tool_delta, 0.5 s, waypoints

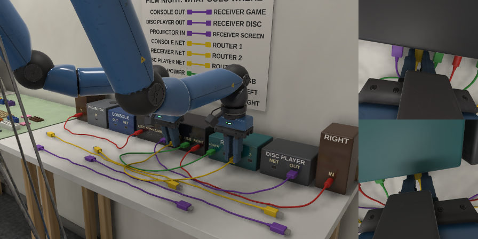R 151 385 917, 4 100 6, 79 1 -61, 15. L -20 387 1048, 20 94 27, 79 0 -61, 15. Base. Camera 426, 0 29 96, 100 0 0

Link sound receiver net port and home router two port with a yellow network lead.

R516501503499502500485 L516499504500501498485 B500500500
